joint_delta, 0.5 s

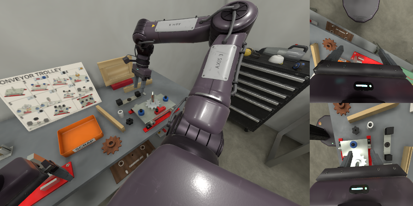R joints 7 127 -12 100 -67 49 -141, 400 -466 204, 11 28 -96, 92 -40 -1, 55. L joints 144 23 -103 124 -67 45 -165, 320 28 223, 0 0 -100, 0 100 0, 110. Torso joints 670. Camera 92 -77 538, 34 -65 -68, -89 -46 0

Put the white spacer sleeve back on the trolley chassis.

R223585747492534411675500 L502499502499499503501500 T499
